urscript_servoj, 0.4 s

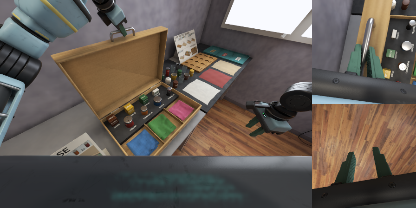R joints 106 88 -105 124 86 -84 -44, 314 -426 1013, 0 0 -100, 99 -16 0, 33. L joints 106 22 -65 68 66 -87 -10, 652 152 1299, 60 -12 -79, -65 -65 -40, 12. Torso joints 515. Base. Head 0 49. Camera 94 0 1437, 66 0 -75, 0 -100 0
servoj([1.8564, 1.5325, -1.8390, 2.1649, 1.5035, -1.4616, -0.7712]) # right
rq_move(178) # right
servoj([1.8586, 0.3855, -1.1339, 1.1842, 1.1473, -1.5176, -0.1667]) # left
rq_move(228) # left
set_torso([0.515])
set_base([0.000, 0.000, 0.0000])
set_head([0.0015, 0.8507])

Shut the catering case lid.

servoj([1.8554, 1.5338, -1.8398, 2.1655, 1.5028, -1.4608, -0.7718]) # right
servoj([1.8499, 0.3702, -1.1287, 1.3332, 1.1452, -1.5953, -0.0052]) # left
rq_move(255) # left
set_base([0.000, 0.000, 0.0002])
